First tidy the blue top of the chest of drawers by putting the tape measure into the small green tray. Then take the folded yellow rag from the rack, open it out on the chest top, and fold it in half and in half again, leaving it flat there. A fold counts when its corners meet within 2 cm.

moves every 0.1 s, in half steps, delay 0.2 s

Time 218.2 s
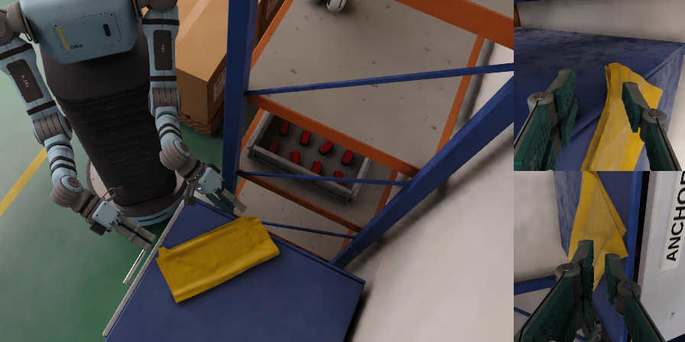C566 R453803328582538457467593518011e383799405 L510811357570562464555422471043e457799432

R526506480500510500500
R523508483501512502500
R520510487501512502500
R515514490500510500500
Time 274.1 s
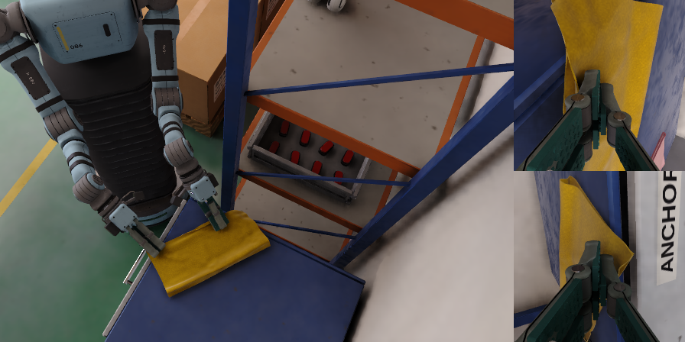C566 R458811326572544446465590527000e390798409 L501810344549562439539422452000e459799433

hold
R501504496 L501506498
R503504495 L503506497
R504504493 L503506495
R505504491 L504506493502498501500
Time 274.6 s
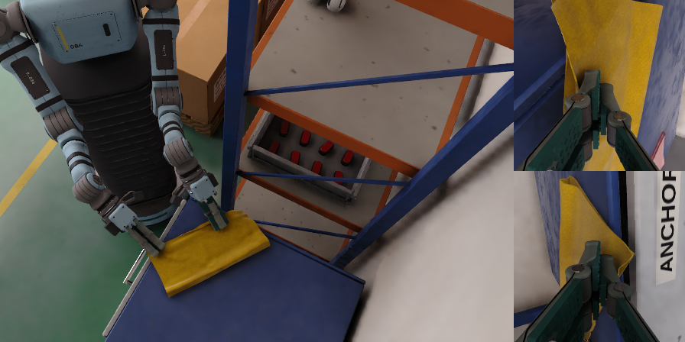C566 R458811326572544446465590527000e390798409 L501810344549562439539421452000e459799433

R505504489 L504506493
R506504487500498500500 L505506491500498500500
R508504488 L505506491499498502500
R505504489 L505506491
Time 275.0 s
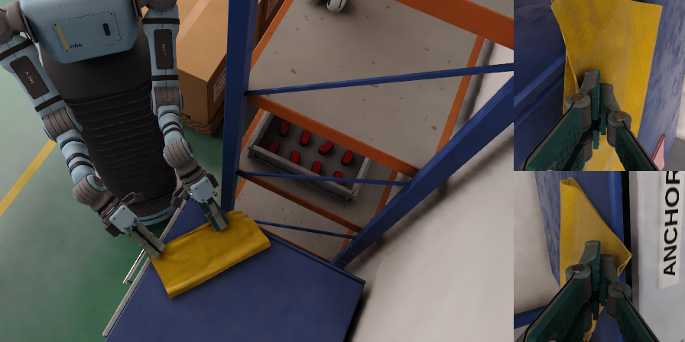C566 R459811325572543446466590526000e390796407 L502810344550562439539421452000e459798432

R505504491 L504506493502498501500
hold
hold
hold
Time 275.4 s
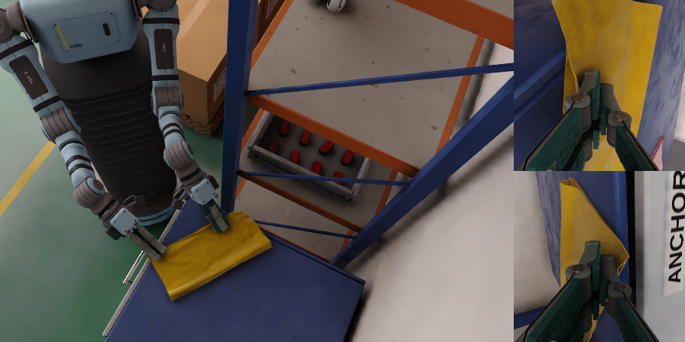C566 R460811323573543447465590526000e390794406 L502810343551562440540421453000e460797431

R504504493499498502500 L503506495
R505504489 L505506491500498500500
R509504484 L506506487
R510504480502498501500 L506506485502496501500
R510504480 L508506486501496502500
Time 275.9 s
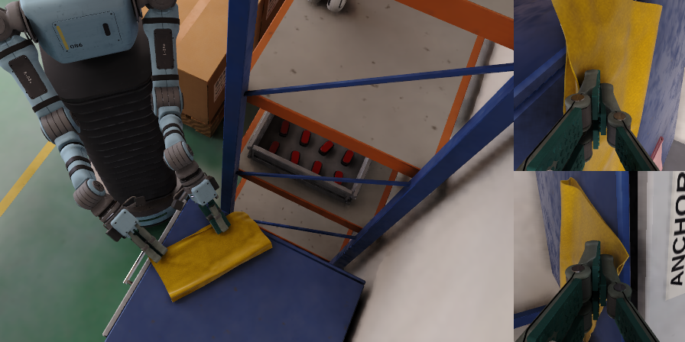C566 R460811322573543447465590525000e390792404 L502810342551562440540421453000e460796430

R510504480500498500500 L508506486501496502500
R509504482499498502500 L505506489
R506504485 L505506491500498500500
R505504489501498502500 L504506493500496500500
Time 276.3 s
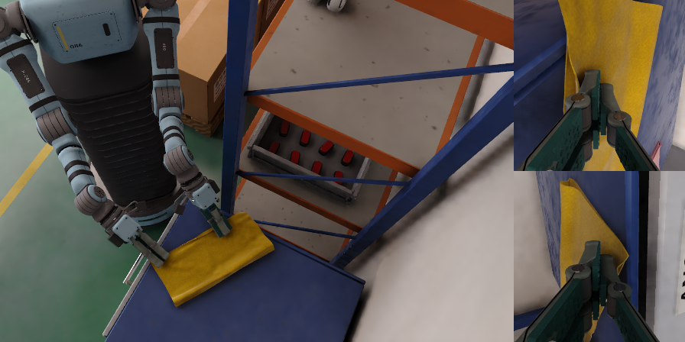C566 R462811319574543448465590525000e390787401 L503810340552562442542422454000e461794429

R504504493502498501500
R502504494 L501502496
R501504496500498500500 L501494496
L502482499
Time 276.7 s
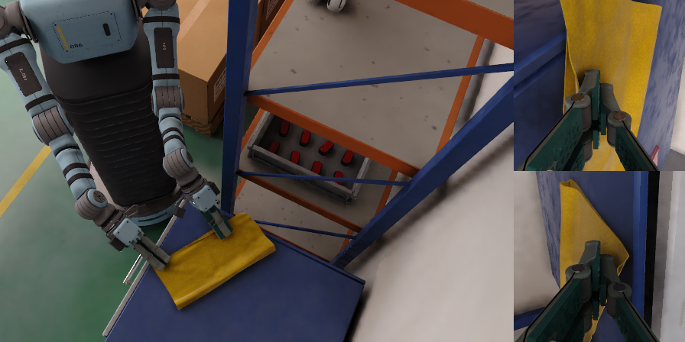C566 R463811317575543449464590525000e390780398 L504810339554562443542421455000e461792428

L504472501500498500510
L504472507500494500508
L505478514502490501514
L505486528502484501500
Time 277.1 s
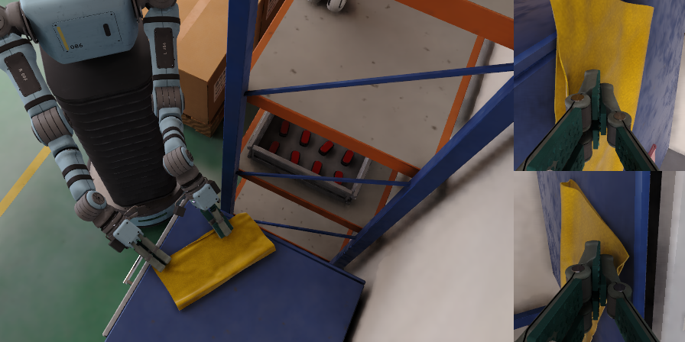C566 R463811317575543450464590524000e390780397 L504806339554562443543422455006e461791427

L509492544502478501517
L510494555501476502500
L512496555501474502512
L515500545502476501500
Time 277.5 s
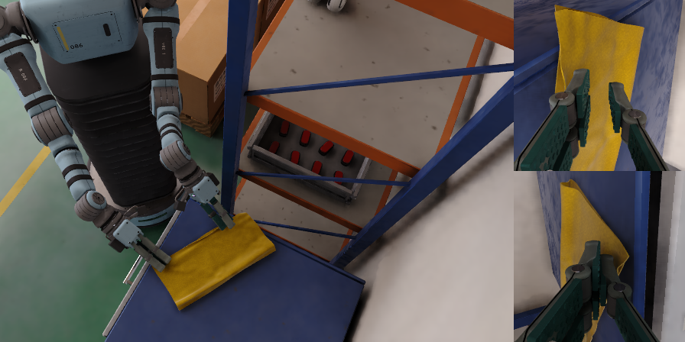C566 R463811317575543450464590524000e390780397 L506803346560563450548422460025e459793428

L516504533504478501510
L517508523504482501500
L516512519504484501507
L513516514502486501500
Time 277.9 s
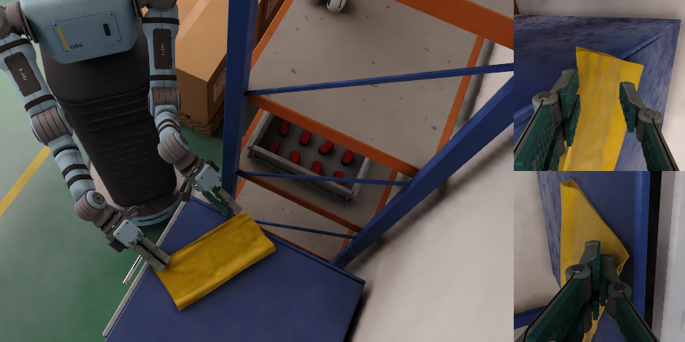C566 R463811317575543450464590524000e390780397 L508803355566564460555423467043e458795429

L507518506501490502500
L504522501
L504526501501498502503
L504528499
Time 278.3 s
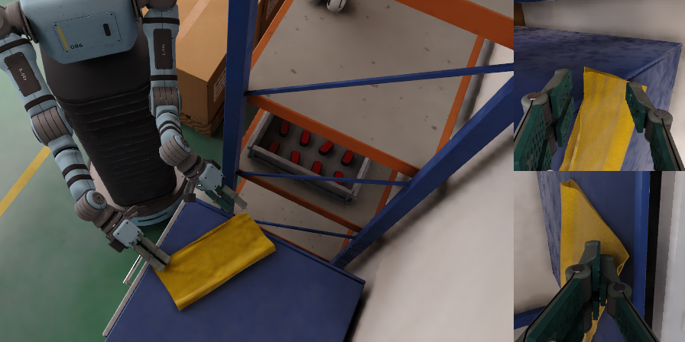C566 R463811317575543450464590524000e390780397 L510806357568565466558424471049e459795429

L507524498504500501500
L505514497
L502504499
hold
